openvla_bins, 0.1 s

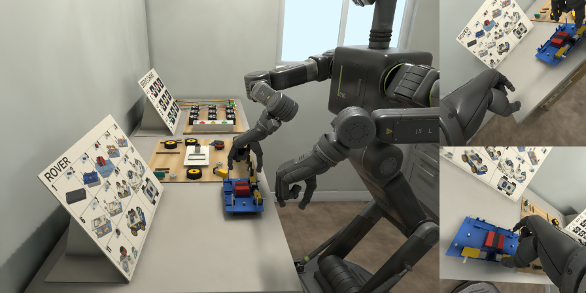R 78 65 1025, 1 93 36, -98 -7 20, 49, tips 15 3 124, 15 91 126, 6 43 74, -10 39 65, -21 39 59. L 166 129 747, 1 93 37, 97 8 -22, 15, tips 15 -26 124, 15 -69 126, 7 -43 74, -10 -40 66, -21 -39 60. Base. Camera 551, 0 -93 -38

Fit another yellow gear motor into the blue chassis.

117 123 147 129 146 136 136 128 128 128 128 128 128 128 128 128 128 128 128 128 128 128 128 128 128 128 128 128 38 128 128 128 128 128 128 128 128 128 128 128 128 128 128 128 128 128 128
